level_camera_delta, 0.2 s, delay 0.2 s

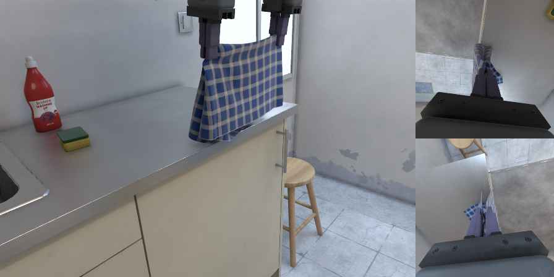R 191 71 869, -10 99 10, 70 14 -70, 12. L -2 71 673, -10 99 9, -70 -13 70, 6. Base. Camera 1203, -2 38 93, 100 7 0

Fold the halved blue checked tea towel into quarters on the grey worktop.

R543503457499500500494 L543503457500500500499 B500500500
